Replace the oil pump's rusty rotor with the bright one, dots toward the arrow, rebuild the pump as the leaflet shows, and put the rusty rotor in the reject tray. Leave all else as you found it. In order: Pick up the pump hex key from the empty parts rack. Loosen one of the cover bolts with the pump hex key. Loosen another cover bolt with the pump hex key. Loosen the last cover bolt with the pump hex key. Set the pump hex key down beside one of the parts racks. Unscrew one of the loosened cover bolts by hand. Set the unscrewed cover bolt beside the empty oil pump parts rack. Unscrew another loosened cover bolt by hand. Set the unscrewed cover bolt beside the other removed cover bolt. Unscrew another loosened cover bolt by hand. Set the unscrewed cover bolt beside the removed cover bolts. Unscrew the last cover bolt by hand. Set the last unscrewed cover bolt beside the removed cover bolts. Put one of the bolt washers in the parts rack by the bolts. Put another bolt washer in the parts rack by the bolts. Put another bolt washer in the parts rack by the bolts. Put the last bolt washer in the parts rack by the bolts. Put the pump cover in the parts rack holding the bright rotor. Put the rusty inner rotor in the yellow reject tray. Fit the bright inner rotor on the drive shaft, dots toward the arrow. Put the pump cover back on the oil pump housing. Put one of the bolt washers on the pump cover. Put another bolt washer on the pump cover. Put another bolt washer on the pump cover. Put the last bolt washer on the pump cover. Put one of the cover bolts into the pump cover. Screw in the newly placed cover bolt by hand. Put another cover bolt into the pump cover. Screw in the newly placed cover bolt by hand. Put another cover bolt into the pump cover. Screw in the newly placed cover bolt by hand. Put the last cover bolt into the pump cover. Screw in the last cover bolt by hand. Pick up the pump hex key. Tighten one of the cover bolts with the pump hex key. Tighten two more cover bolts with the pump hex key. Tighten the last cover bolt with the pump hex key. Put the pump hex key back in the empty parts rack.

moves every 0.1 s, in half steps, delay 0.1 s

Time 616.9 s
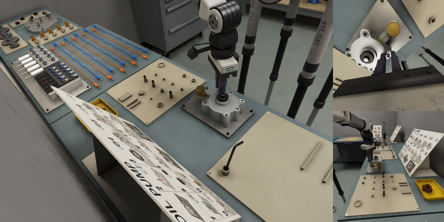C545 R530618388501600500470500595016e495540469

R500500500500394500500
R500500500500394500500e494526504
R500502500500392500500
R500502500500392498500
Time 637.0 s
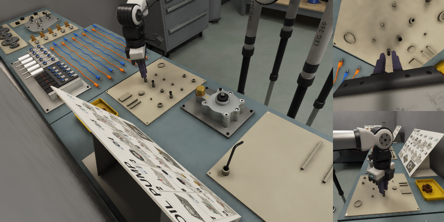C545 R463624426500600500502500400019e507561505

R500508500
R500510500
R500510498500500500495
R500508498
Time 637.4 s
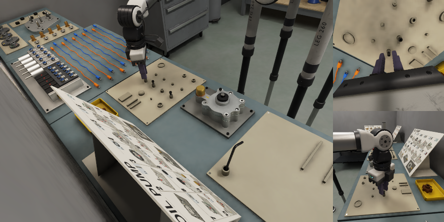C545 R463625426500600500502500400022e507562505

R500506500
R500502500500500500505
hold
hold
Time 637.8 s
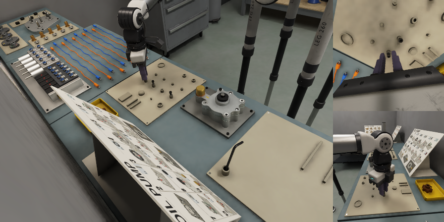C545 R463627426500600500502500400017e507563505

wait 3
R498500500500500500494
hold
R500500500500500500494
hold
R500500500500500500495
R500500500500500500497
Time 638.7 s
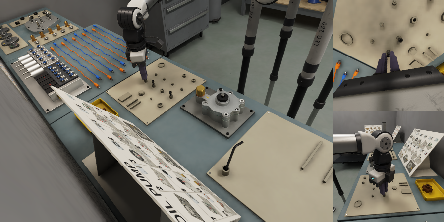C545 R463626426500600500502500400011e507563505

hold
R500500500500500500497
R500500500500500500497
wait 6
R500482500e502498502
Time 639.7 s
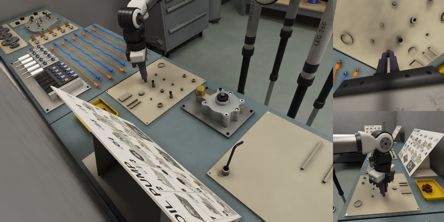C545 R463626426500600500502500400009e507563505

R504464496500498502500
R521456479500490502500
R541454460500482500500
R554460446500476500500
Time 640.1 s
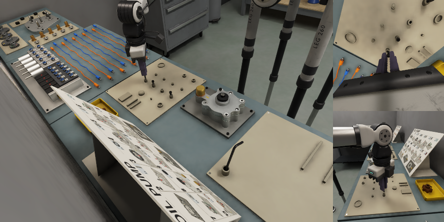C545 R465620424499600500506500400009e507560504

R558462440500470500500
R552474444500468498500
R544486452500468500500
R540492457500466500500
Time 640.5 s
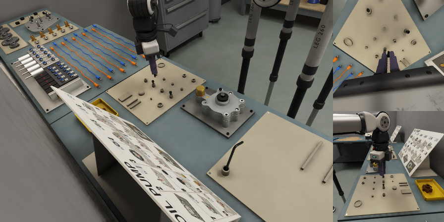C545 R476612412499600500526500404009e504556499

R539492461500464500500
R539492461500464498500
R539494459500466498500
R539496459500466500500
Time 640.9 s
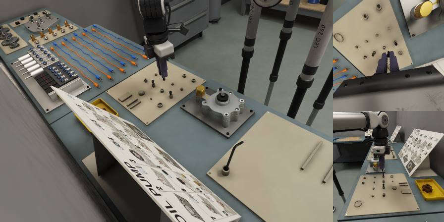C545 R485610403499600500551500414009e500555493

R541496460500464500500
R541494460500464500500
R539492461500466500500
R541492458500466500500
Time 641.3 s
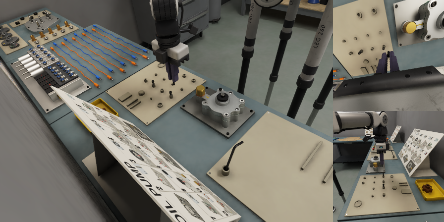C545 R494609395499600500572501430009e497555485

R543494458500466498500
R543494460500466498500
R541494460498466500500
R541494458498464500500
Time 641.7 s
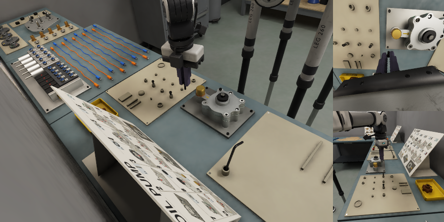C545 R503608386500600500587500451009e494554475

R540494457500466500500
R548494452500468500500
R556496446500472500500
R564498442500474500500
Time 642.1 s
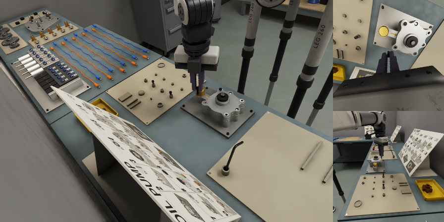C545 R512606376500600500597500475009e492554464

R566500442500476500500
R558506448498478500500
R547512458498480500500
R527522477500482500500
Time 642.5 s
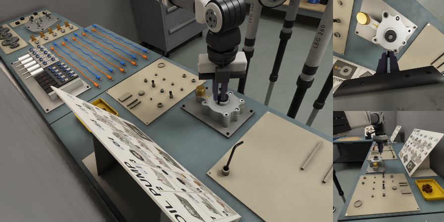C545 R526607364499600500600501494009e491553447

R510530492500486500500
R502522500500492498500
hold
hold
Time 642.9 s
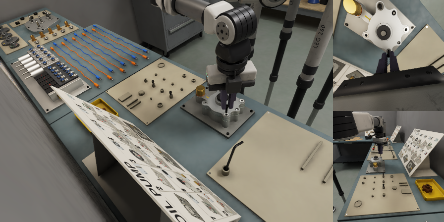C545 R530612361500600500600500504009e491556443

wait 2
R500502498
R500506496
R500506498
R500504500
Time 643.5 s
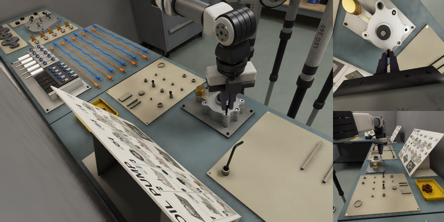C545 R530612361500600500600500504009e491556442

R500504500
R500504500
R500504500
R500504500
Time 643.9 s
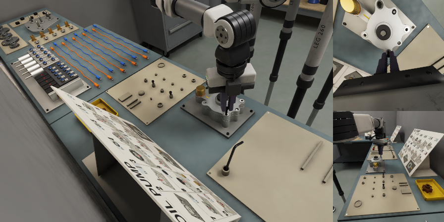C545 R530613361500600500600500504009e491556442

R500504500
R500504500
R500504500
R500504500
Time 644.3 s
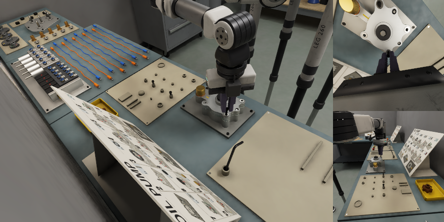C545 R530614361500600500600500504009e491557442

R500504500
R502506500
R502506500
R500506500
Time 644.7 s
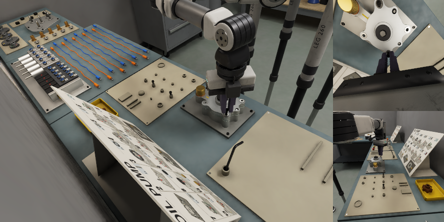C545 R530615361500600500600500504009e491557442

R500506500
hold
R500504500
R498504500
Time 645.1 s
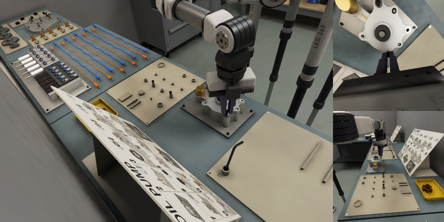C545 R530616361500600500600500504009e491558442

R498504500
R500504500
R500504500
R500504500
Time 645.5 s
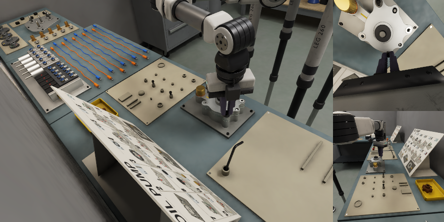C545 R530617361500600500600500504009e491558442

R500504500
R498506500
R498506500500500502500
R500500500500500500500
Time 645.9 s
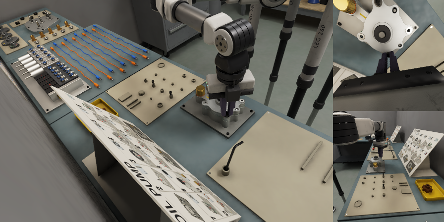C545 R530618361501600500600500504009e491559442

R500500500500500500500
hold
hold
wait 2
R498500500500506502500
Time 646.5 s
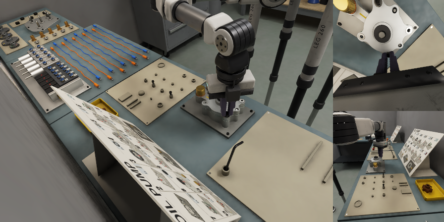C545 R530618361500600500600500504009e491559442

R498500500500528502500
R498502500500552500500
R498502500500572500500
R498504500500586500500
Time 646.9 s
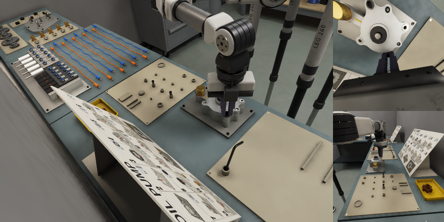C545 R530618361500600500599500484009e491558442

R498504500500594500500
R498504500500594500500
R498502500502594500500
R498502500502594500500
